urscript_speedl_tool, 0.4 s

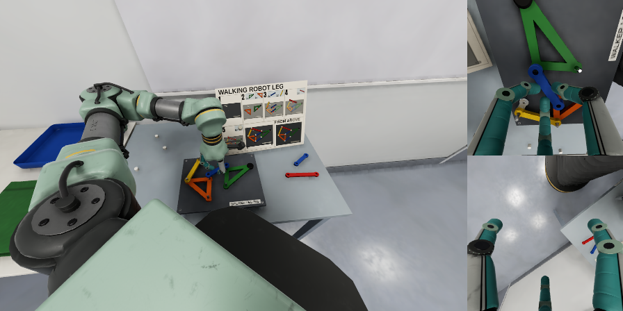R 449 233 60, 0 100 0, -39 0 92, 142, tips 0 -82 147, 71 41 147, -71 41 147. L -65 481 348, 0 100 1, 54 0 -84, 20, tips 0 20 146, 15 -9 145, -14 -9 145. Base. Head 33 50. Camera 582, 0 76 65, 100 0 0

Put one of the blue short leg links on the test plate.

speedl(in_tool([0.000, 0.000, 0.000, 0.00, 0.00, 0.00]), a=5) # right
rq_move(0) # right
set_thumb([0.000, 0.000, 0.000]) # right
set_index([0.000, 0.000, 0.000]) # right
set_middle([0.000, 0.000, 0.000]) # right
speedl(in_tool([0.000, 0.001, 0.033, 0.00, 0.00, 0.00]), a=5) # left
rq_move(227) # left
set_thumb([0.000, 0.000, 0.000]) # left
set_index([0.000, 0.000, 0.000]) # left
set_middle([0.000, 0.000, 0.000]) # left
set_base([0.000, 0.000, 0.000])
set_head([0.00, 0.00])
